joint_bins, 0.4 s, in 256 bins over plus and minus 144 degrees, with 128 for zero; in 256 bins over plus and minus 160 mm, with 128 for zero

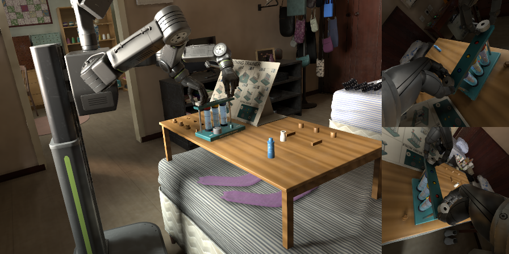R joints 122 27 -123 129 69 -78 126, 444 -95 377, -1 2 -100, 92 -39 -1, 22, tips 13 25 104, 18 59 106, 3 60 105, -11 53 102, -23 56 92. L joints 89 7 -89 47 119 -70 -59, 605 -42 376, 0 1 -100, 6 100 1, 21, tips 15 -22 104, 21 -56 105, 5 -56 105, -8 -34 48, -18 -34 44. Torso joints 674. Base. Camera 107 -1346 698, 22 92 -31, 96 -26 -10

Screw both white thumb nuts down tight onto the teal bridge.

130 126 126 128 129 130 129 86 126 120 130 128 137 130 128 131 129 128 131 128 128 130 128 128 128 128 127 128 127 127 83 129 137 130 129 122 129 128 123 129 128 128 129 128 128 129 128 128 128 128
